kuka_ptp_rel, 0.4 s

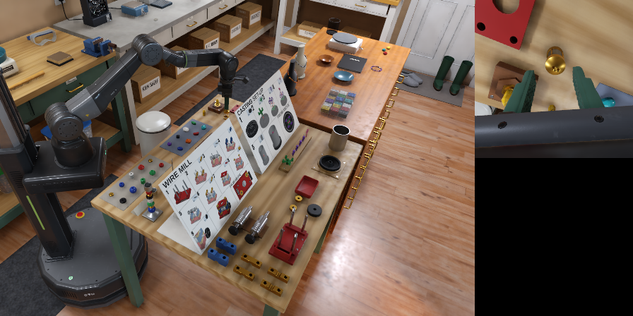R joints -22 66 33 -1 81 -145, 761 205 85, 0 0 -100, -21 -98 0, 44. Torso joints 478. Base. Camera 468 -1245 1064, 18 72 -67, 98 -20 5

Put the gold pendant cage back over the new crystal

PTP_REL {A1 0.11, A2 1.00, A3 1.82, A4 -0.07, A5 -3.25, A6 -0.08}
GRIP(41.3)
